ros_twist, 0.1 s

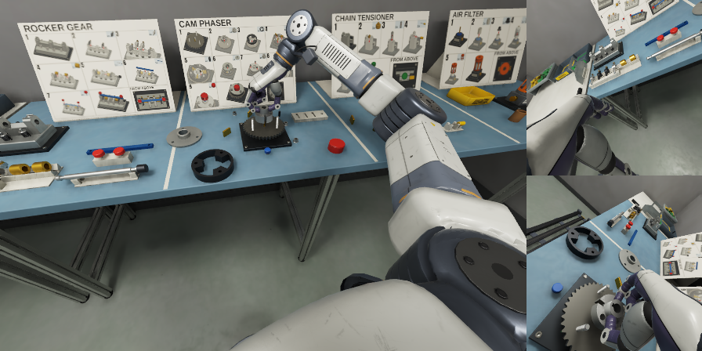R 603 -327 81, 1 0 -100, 29 96 0, 12, tips 18 28 107, 17 64 108, 6 46 63, -10 43 56, -22 41 51. L 400 400 164, 0 0 -100, -100 0 0, 96, tips 15 12 123, 21 -106 124, 4 -106 125, -13 -107 122, -28 -104 102. Base. Head -31 46. Camera 120 -41 384, 60 -35 -72, -51 -86 0

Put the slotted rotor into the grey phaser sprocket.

right_twist: {linear: {x: -0.007, y: 0.004, z: -0.016}, angular: {x: 0.00, y: 0.00, z: 0.00}}
right_gripper: {position: 0.000}
right_thumb: {thumb_x: 0.000, thumb_y: 0.000, thumb_z: 0.000}
right_index: {index_x: 0.000, index_y: 0.000, index_z: 0.000}
right_middle: {middle_x: 0.000, middle_y: 0.000, middle_z: 0.000}
right_ring: {ring_x: 0.000, ring_y: 0.000, ring_z: 0.000}
right_little: {little_x: 0.000, little_y: 0.000, little_z: 0.000}
left_twist: {linear: {x: 0.000, y: 0.000, z: 0.000}, angular: {x: 0.00, y: 0.00, z: 0.00}}
left_gripper: {position: 0.096}
left_thumb: {thumb_x: 0.000, thumb_y: 0.000, thumb_z: 0.000}
left_index: {index_x: 0.000, index_y: 0.000, index_z: 0.000}
left_middle: {middle_x: 0.000, middle_y: 0.000, middle_z: 0.000}
left_ring: {ring_x: 0.000, ring_y: 0.000, ring_z: 0.000}
left_little: {little_x: 0.000, little_y: 0.000, little_z: 0.000}
cmd_vel: {linear: {x: 0.000, y: 0.000}, angular: {z: 0.00}}
head: {pan: 0.00, tilt: 0.00}
